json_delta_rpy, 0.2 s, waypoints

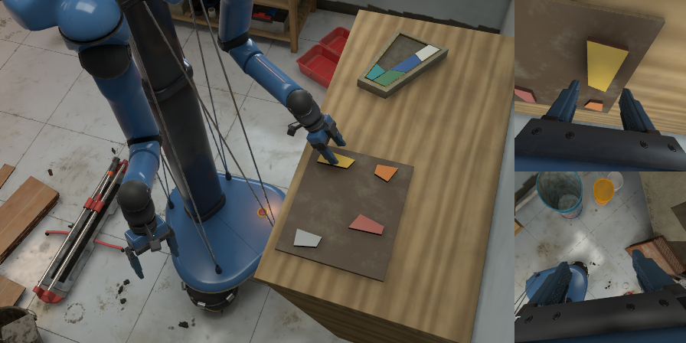R 347 -399 199, 27 -18 -95, -8 -98 17, 94. L 386 243 58, 49 21 -85, -40 92 0, 62. Base. Camera 1039 -545 1511, -45 33 -83, 68 72 -8

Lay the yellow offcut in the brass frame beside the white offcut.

{"right": {"position": {"x": 0.1, "y": 0.1, "z": 0.0}}, "left": {"position": {"x": 0.5, "y": -0.3, "z": -8.0}}, "base": {"forward": -0.1, "left": 0.1, "turn_left": 0.0}}
